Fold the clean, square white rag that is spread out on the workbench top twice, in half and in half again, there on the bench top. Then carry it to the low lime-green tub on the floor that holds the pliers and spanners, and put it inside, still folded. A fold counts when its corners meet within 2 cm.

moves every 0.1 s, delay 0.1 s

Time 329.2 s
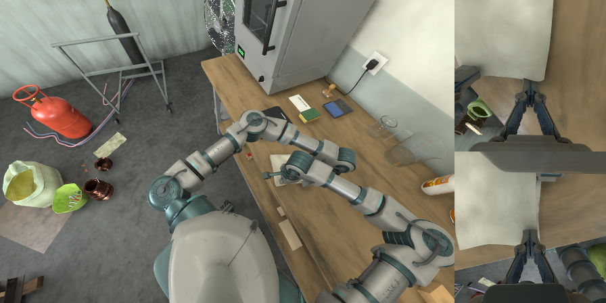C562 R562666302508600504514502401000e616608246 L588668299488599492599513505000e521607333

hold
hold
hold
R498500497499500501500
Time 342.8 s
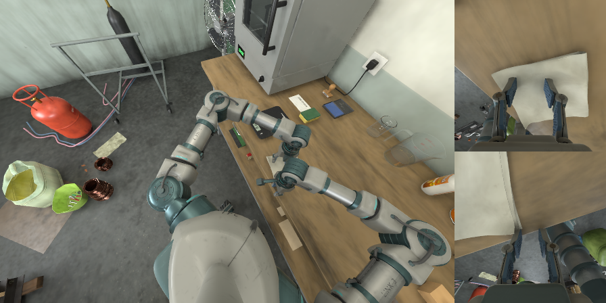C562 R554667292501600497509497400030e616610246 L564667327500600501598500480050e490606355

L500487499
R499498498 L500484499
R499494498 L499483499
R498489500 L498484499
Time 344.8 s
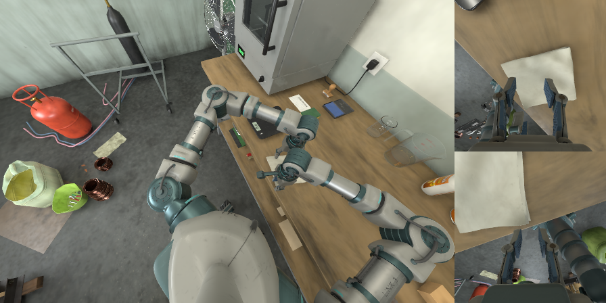C562 R553659296501600496509496401030e614606248 L564655327500600501598500480050e489600354

L512499506500493500500
L519501511500489500491
L524504512500488500500
L526508511500489500497
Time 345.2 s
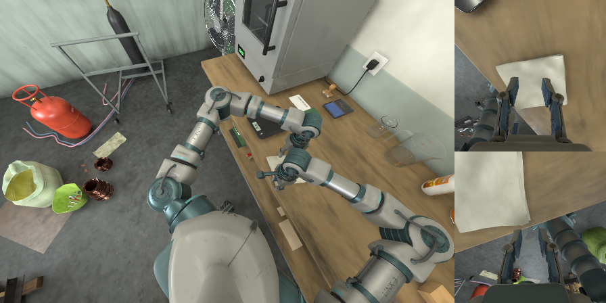C562 R553659296501600496509496401030e614606248 L569655330500600500600500490039e493600353

L525513510500492499500
L521513508500495499500
L517509505501496499500
L511505502
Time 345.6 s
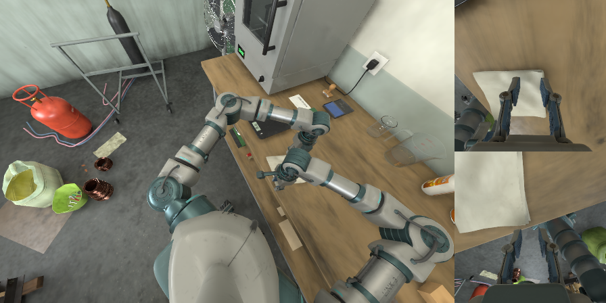C562 R553660296501600496509496401030e614606248 L579660334500600499600500503036e501603349

L505501500
L500499500500500500503
L499498499500500500503
L499498499500500499503
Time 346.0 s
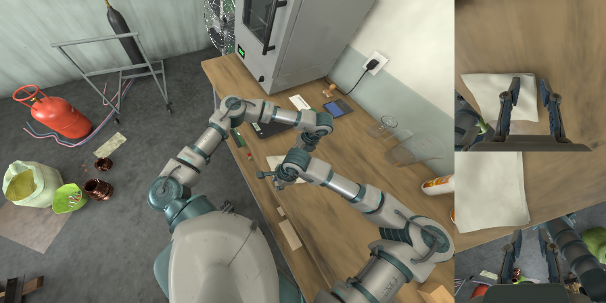C562 R553659296501600496509496401030e614606248 L583662335500600500600500505036e504604347

L499498499500500499495
hold
hold
hold
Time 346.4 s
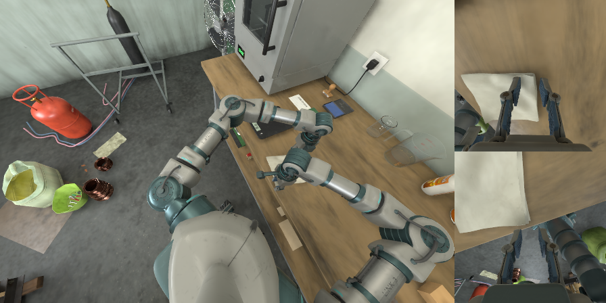C562 R553659296501600496509496401030e614606248 L582662335500600500600500505034e503604347

L498503500501496500500
L497507500501493500500
L497509500500493500500
L498507499500494500500
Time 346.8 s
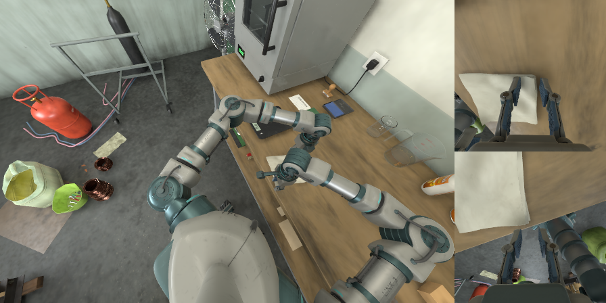C562 R553660296501600496509496401030e614606248 L582664336500600501599500510034e503605348

L498503499
hold
L499499499
hold
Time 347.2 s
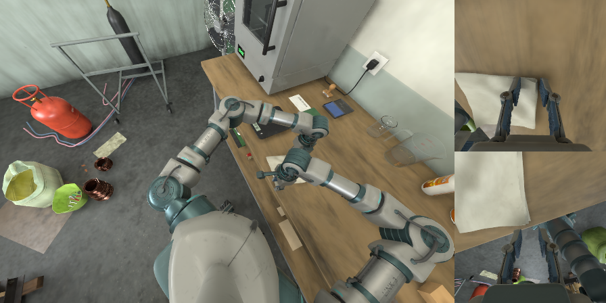C562 R553659296501600496509496401030e614606248 L582666336500600501599500516034e503606348

hold
L499499499
hold
L499500499
hold
L499500499
L500500499500500500496
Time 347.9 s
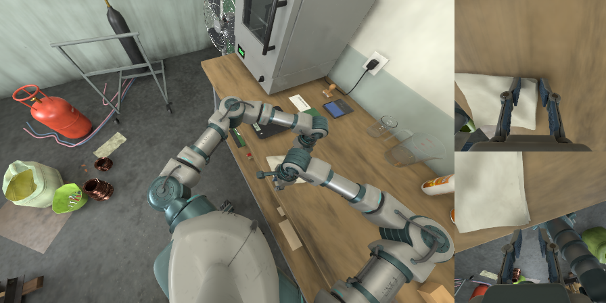C562 R553660296501600496509496401030e614606248 L582667335500600501599500515034e503607348

hold
L501500500500500500494
L501500500
L501500499
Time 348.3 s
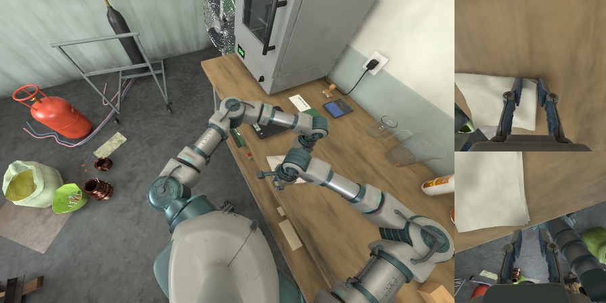C562 R553659296501600496509496401030e614606248 L582667336500600500599500516027e503607348

hold
hold
hold
L500499500500500500497
hold
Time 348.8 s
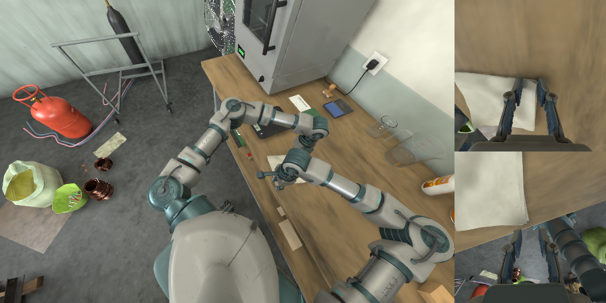C562 R553660296501600496509496401030e614606248 L582667336500600500599500515027e504607347

L501500499500500500493
L502500499
hold
L501499499
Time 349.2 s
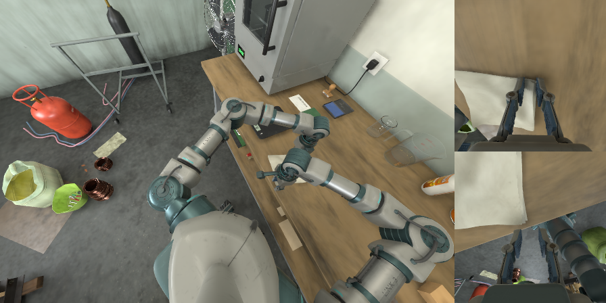C562 R553659296501600496509496401030e614606248 L583667336500600500599500515020e505607347

hold
hold
L501499499501500500507
L502498500501500500512
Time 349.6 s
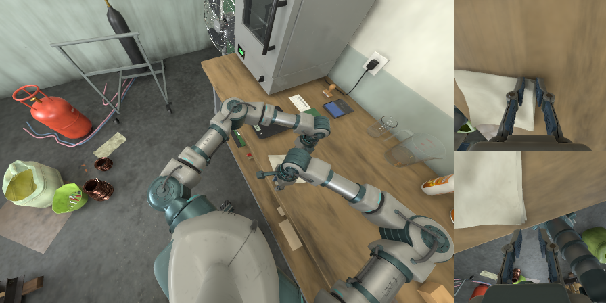C562 R553660296501600496509496401030e614606248 L583667336499600500599500515020e505607347

L502496500
L501492499500499499503
L500487498
L500484498500500500500
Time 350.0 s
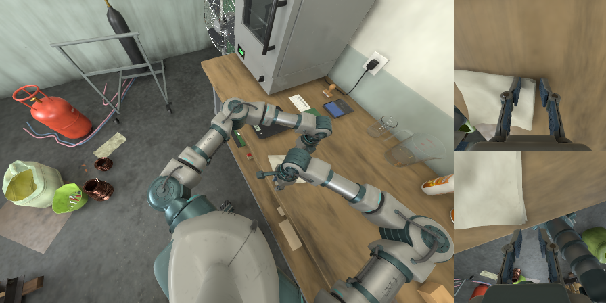C562 R553660296501600496509496401030e614606248 L584666336500600501599500516034e505606346

L500479499
R500499500500499500500 L498474500500501500503
R502498502500495500500 L491475505500505500500
R505496504501490500500 L484478509500510500500
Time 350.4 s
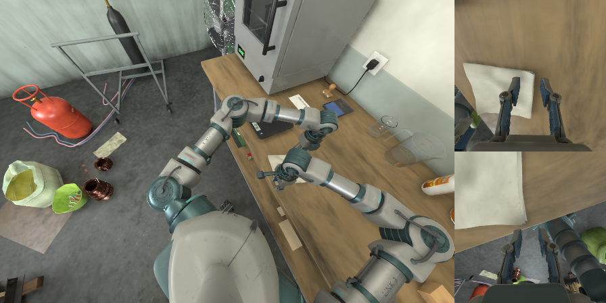C562 R553660296501600496510496401030e614606248 L584658336500600501599500515037e505602346

R507495506501487500500 L480478512500514500500
R508496507501485501500 L479477512500515500504
R509496508502484501500 L479478511500514500500
R509497509502484500500 L481480511500514500500
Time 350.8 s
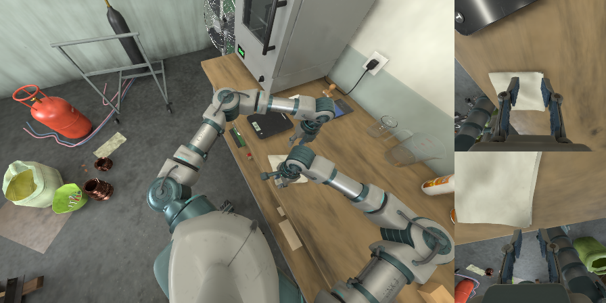C562 R556658299501600497528497404030e615607247 L577648341500600501600500496041e497598350

R509498509501484500500 L481481511500514500500
R509500509501485500500 L479482511500515500503
R507501510501486500500 L478483510500516501500
R506502510500487500500 L477483509500516501500
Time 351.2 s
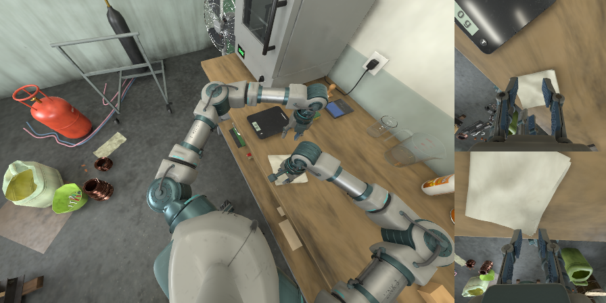C562 R561658303501600500551499414030e615607246 L568640346501600501597499474044e489595353

R506503508500488500500 L477483510500516500500
R506503507500489500500 L477484510500517500500
R506503507500490500500 L477484509500517501500
R506502507500491500500 L477484509500516501503
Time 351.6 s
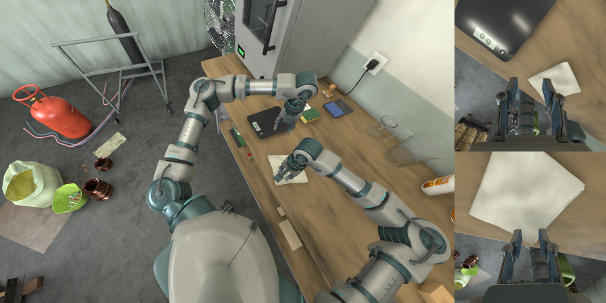C562 R564660308500600499566499425030e615609247 L558633351502600501587499450044e479593356

R505501506501492500500 L479484508500514501500
R504501505501492500500 L483486506500512501500
R504501504500494500500 L487489504500510500500
R503501503500496500500 L491492502500508500500
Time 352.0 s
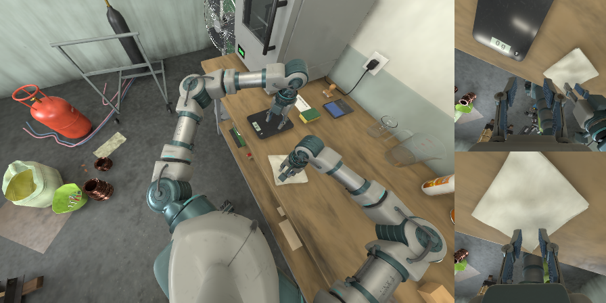C562 R566661311500600500576500435030e615610248 L550627355501600500574500432047e472592357

L496496500
R500499499501499499500 L499498499
hold
R500499498500500500500
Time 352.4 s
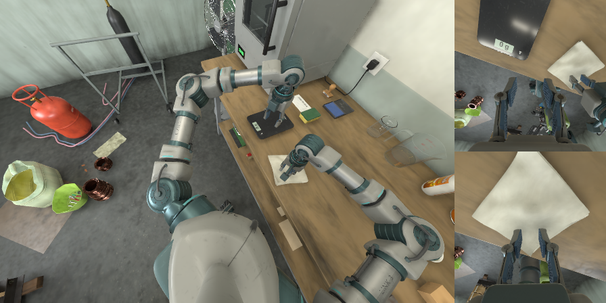C562 R567662312501600500578499438030e614610248 L547626356501600500569499427047e470592358

hold
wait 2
L501498498
hold
L500498498
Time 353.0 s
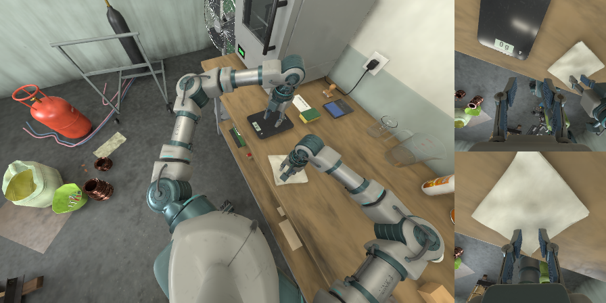C562 R567662312501600499578499438030e614610248 L547625356501600500569499427047e470592357

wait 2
R500502499
R501506499
R501508499501500500500
R501506499
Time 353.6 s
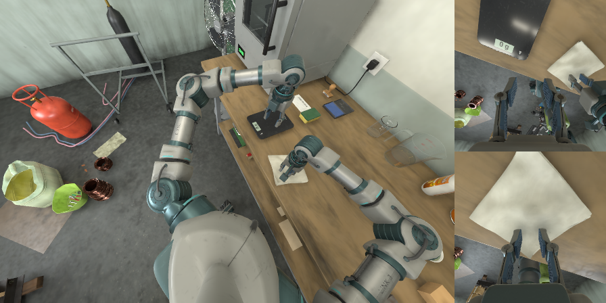C562 R567664312501600500578499438030e614611248 L547625356501600500569500427047e470592357

hold
R500500498
hold
hold
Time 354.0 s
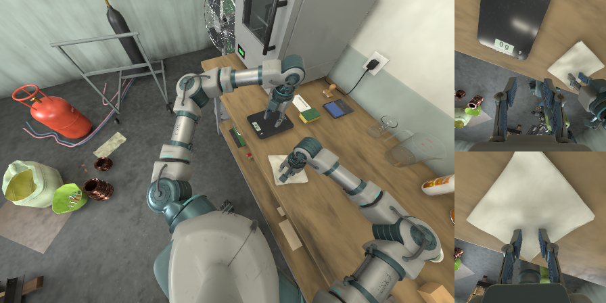C562 R567666312501600500578500438030e615612248 L547625356501600500569500427047e470592357

hold
hold
hold
R501498498
hold
R500498499
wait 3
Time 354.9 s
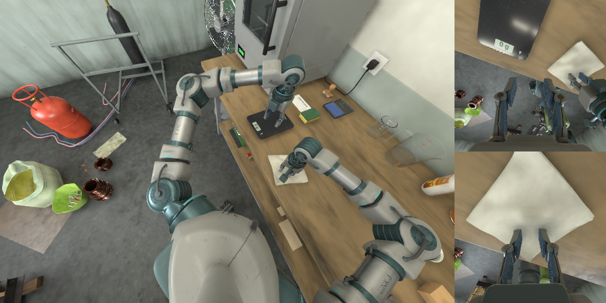C562 R568666312501600500578500438030e615612248 L547625356501600500569500427047e470592357

R500499498
R500500498
hold
R500500499
R500500499
R499501498
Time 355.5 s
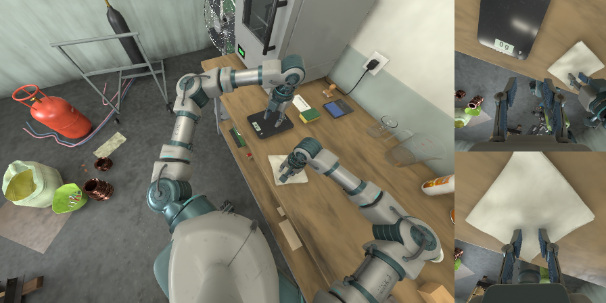C562 R568666312501600500578500438030e615613248 L547625356501600500569500427047e470592357

R498500496
R497500494
R496500493
R495500492
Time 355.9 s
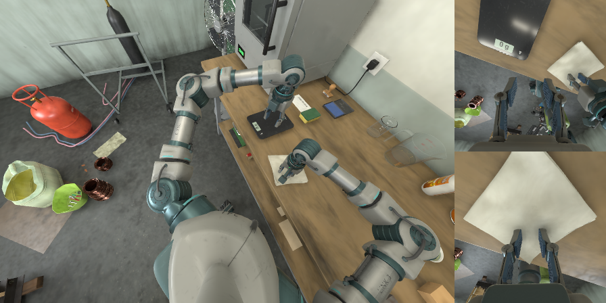C562 R567667311501600500578500438030e615613247 L547625356501600500569500427047e470592357

R495500492
R495500492
R495500492
R495500493500500501500
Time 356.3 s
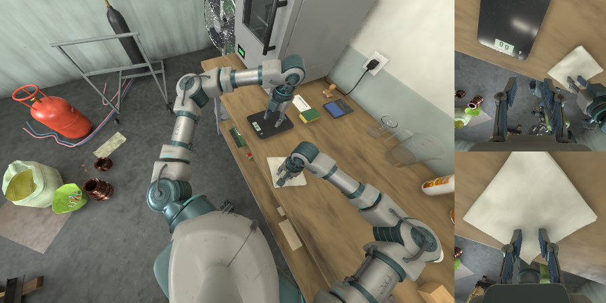C562 R565667308501600500578500438030e615613247 L547625356501600500569499427047e470592358

R496500494
R497500495
hold
hold
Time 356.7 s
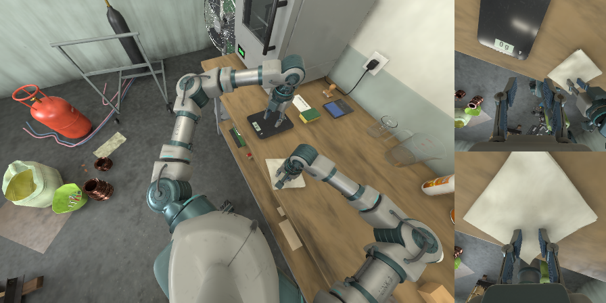C562 R563667306500600501578500438030e616613246 L547625356501600500569500427047e470592358

hold
R499500498
R497500496
R496500493
R495500492
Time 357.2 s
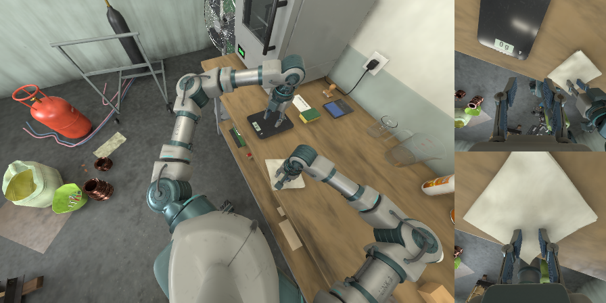C562 R562667306500600500578500438030e616613246 L547625356501600500569500427047e470592358

R494500491
R493500491
R493500491
R493500490
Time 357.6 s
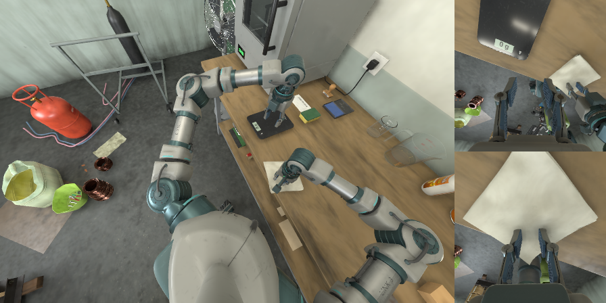C562 R560667302500600501578500438030e616613246 L547625356501600500569500427047e470592358

R494500491
R495500492
R496500494
R497500495
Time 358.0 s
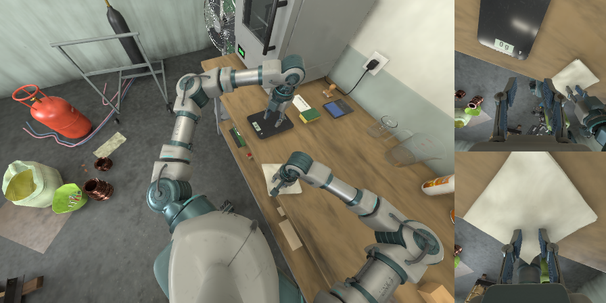C562 R558667299500600501578500438030e616614245 L547625356501600500569500427047e470592358

R498500496
hold
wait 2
R500497498
R500494498
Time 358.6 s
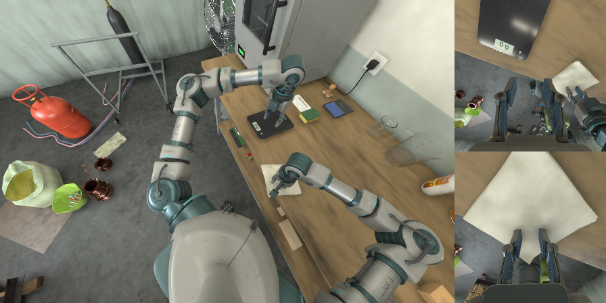C562 R557667299500600500578500438030e616614245 L547625356501600500569500427047e470592358

R500489498
R500484499
R500479499
R499478498
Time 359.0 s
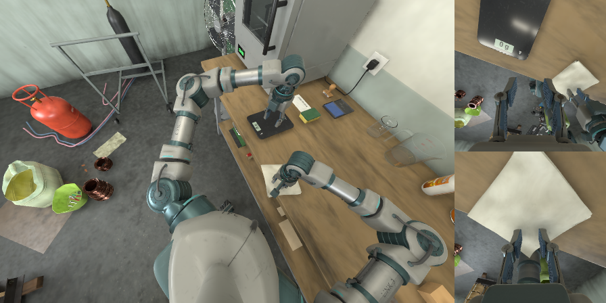C562 R557663298500600500578500438030e616611245 L547625356501600500569500427047e470592358

R499485498
hold
hold
hold
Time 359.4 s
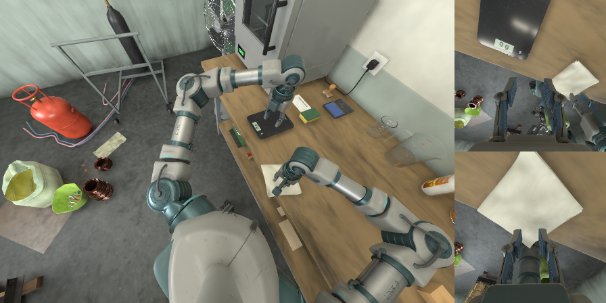C562 R557657298500600500578500438030e616608245 L547625356501600500569500427047e470592358

hold
hold
B498504498
B494512495
B489520491
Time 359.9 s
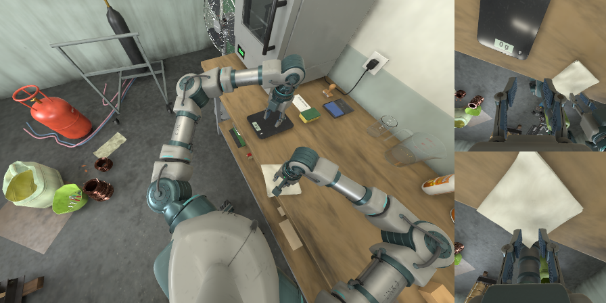C562 R556657299500600500578501438030e615608246 L547625356500600500569500427047e469592358

B484527487
B480534484
B477541481
B474546478
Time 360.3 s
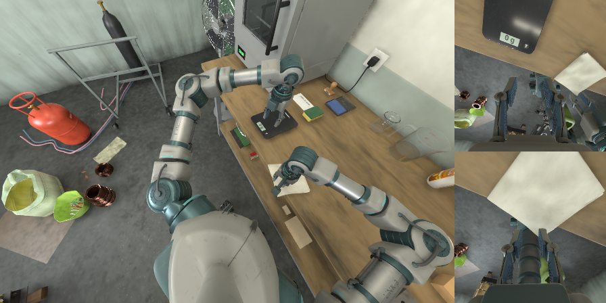C562 R555657299500600501578501438030e616608248 L546625357500600500569500427047e469592359

B471550476
B469554475
B468557473
B467559472
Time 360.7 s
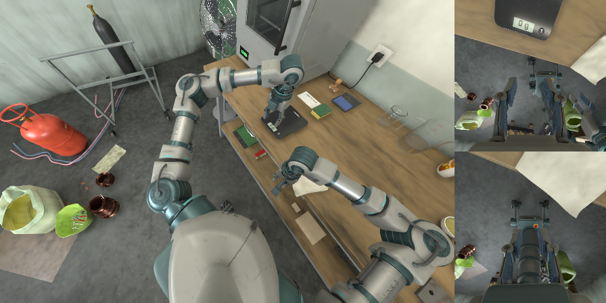C562 R556657299500600500578500438030e618608248 L546625357501600500569500427047e471592358

B467559472
B467559472
B468557473
B469555474
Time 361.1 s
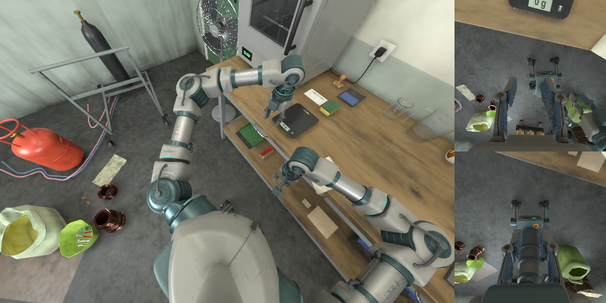C562 R557657298500600500578500438030e619608246 L547625356501600500569500427047e472592357

B471551476
B474546478
B477541481
B480534484
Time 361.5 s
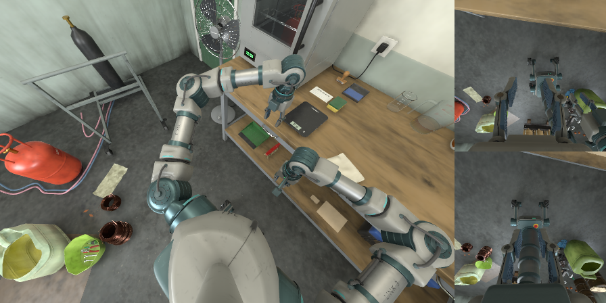C562 R557657298500600500578500438030e620608245 L548625356501600500569499427047e473592356

B484526487
L503498496 B489519491
B493512494
hold
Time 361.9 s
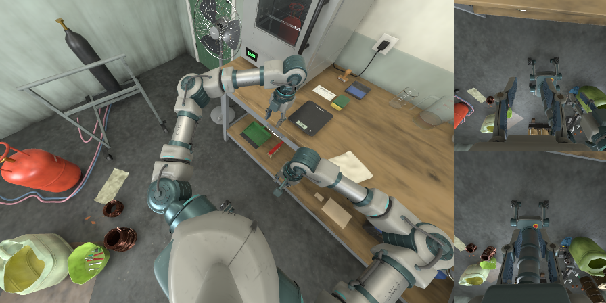C562 R558657297500600500578500438030e619608244 L549625355501600500569499427047e474591356

hold
R503499497501501500500
R509499495504505502500
R516499492508510503505
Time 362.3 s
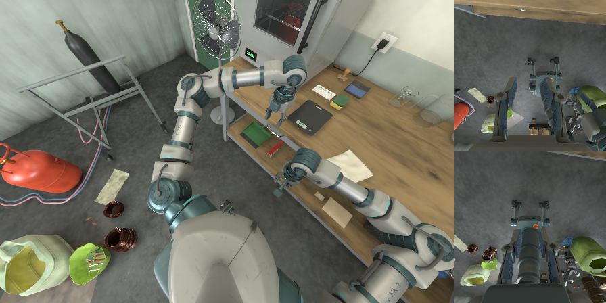C562 R558657297500600502577502436030e617608244 L548625355501600500569500427047e471591357

R524500489512515504500
R530500487514517505500
R533500485515518506500
R534500485515519506500
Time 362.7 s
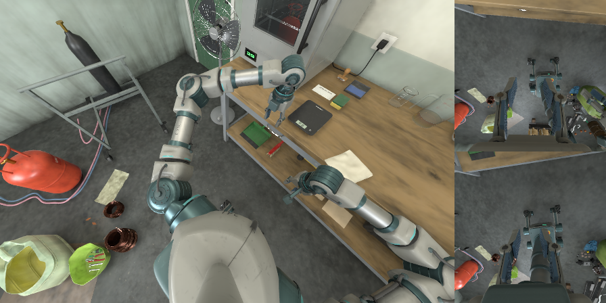C562 R569658293495598521560520422035e625612227 L547625356501600500569499427047e470592357

R535500485515519506500
R536501486515519506500
R535500486515519505500
R534500486515519505504
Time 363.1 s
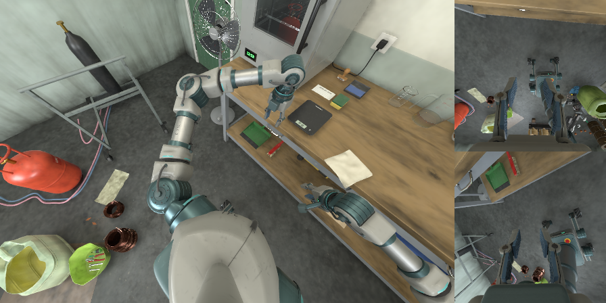C562 R585659287496590544533543416035e630618200 L547625356501600500569500427047e470592358

R533500487515519506500
R533501487515519506500
R530501489516519505500
R527502491516519505500
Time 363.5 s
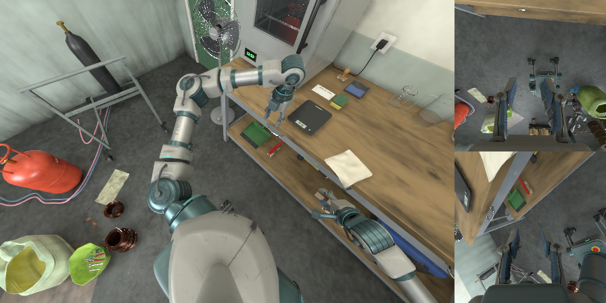C562 R600659282505577564504564423039e626621175 L547625356501600500569500427047e470592358

R529505494519515502500
R530507495520510498500
R518504496512505498500
R505500498504501499500e496507495
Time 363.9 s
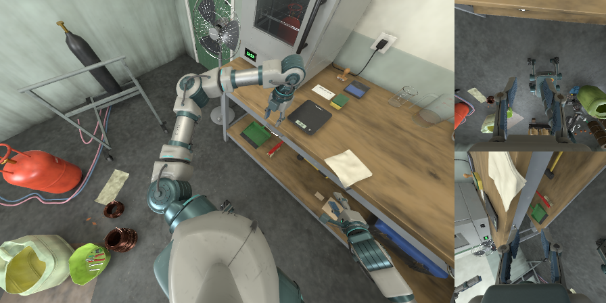C562 R613662279517558580489581443039e620621159 L547625356501600500569500427047e470592358

Re498512500
hold
Re499511501
Re498515501
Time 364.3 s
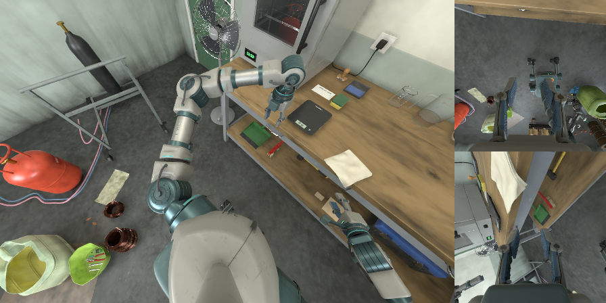C562 R613662279518557581489582444039e619624157 L547625356501600500569500427047e470592358

Re497517502
Re497516501
R498499500e497516501
Re496520502
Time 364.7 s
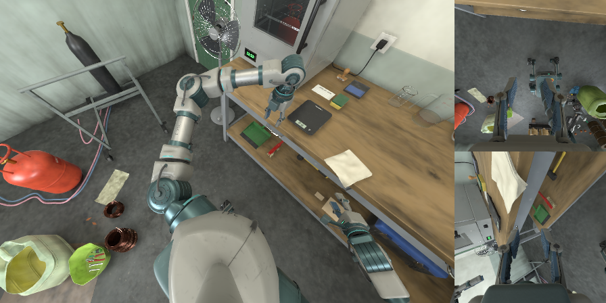C562 R613662279518557580489582444039e617630157 L547625356501600500569500427047e470592358

Re494524502
Re493525502
Re491529503
Re489533505
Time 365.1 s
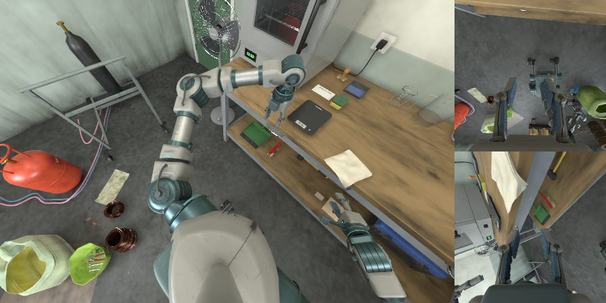C562 R613662279517557581489582444039e615638157 L547625356501600500569500427047e470592358

Re487536507
Re485539510
Re482541513
Re480542516
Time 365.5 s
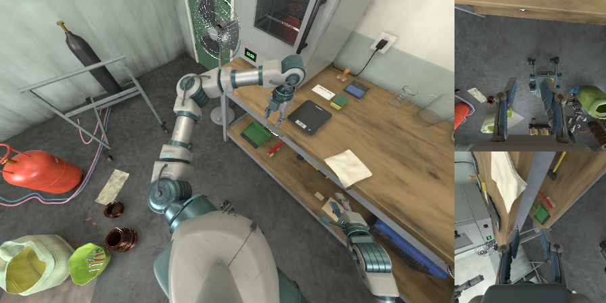C562 R613662279517557581489582444039e609653159 L547625356501600500569500427047e470592358

R499498500e478542520
R502499501503501499505e475539518
R513504503511503497500e467532502
R524509503520505494503e460526489
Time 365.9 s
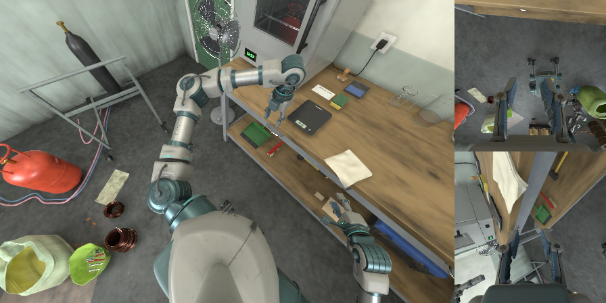C562 R614662280518553583489585448043e599670165 L547625356501600500569500427047e470592358

R528510503524506493500e459523488
R526511504524506493500
R522510504522506494500
R516508503519505494500
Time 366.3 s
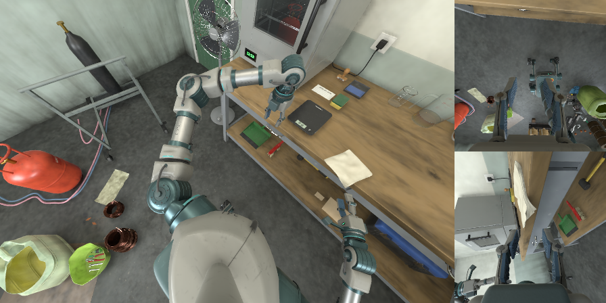C562 R627668282529521593494598479043e583680161 L547625356501600500569500427047e470592358

R513506503515504495505
R510504502511503497500
R505501501506502498500
R501499500502500499497
